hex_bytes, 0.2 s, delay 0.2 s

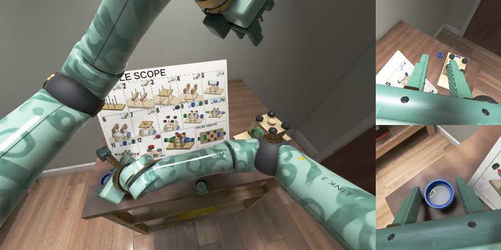R -249 437 169, -74 64 21, 28 0 96, 56. L 127 92 337, 63 60 49, 56 8 -82, 31. Base. Head 3 48. Camera 1222, 0 74 67, 100 0 0

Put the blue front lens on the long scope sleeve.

7FC8048078087FE8048C8800800800800800800B86800800800800800
